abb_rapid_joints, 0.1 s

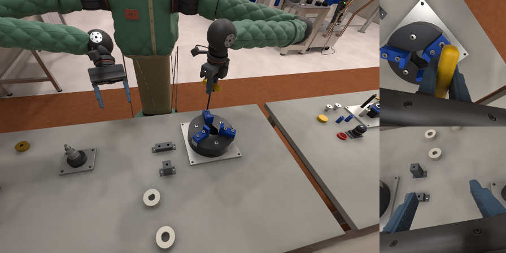R joints 94 47 -101 139 -147 74 87, 652 -70 230, 75 22 -62, 28 -96 0, 80. L joints 78 64 -72 129 -90 99 -73, 589 284 224, -1 0 -100, -67 74 1, 17. Torso joints 680. Camera 1131 113 648, -64 12 -76, 11 99 6
T_ROB_R: MoveAbsJ [94.2,46.8,-101.2,138.8,-146.7,74.4,87.2], vmax, fine, tool0;
T_ROB_R: g_MoveTo 80.2;
T_ROB_L: MoveAbsJ [77.7,63.9,-72.3,129.5,-90.1,98.8,-73.3], vmax, fine, tool0;
T_ROB_L: g_MoveTo 17.3;
Set_torso [680.3];

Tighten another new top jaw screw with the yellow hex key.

T_ROB_L: MoveAbsJ [77.1,63.8,-71.5,129.4,-90.0,99.0,-46.3], vmax, fine, tool0;
T_ROB_L: g_MoveTo 0.0;
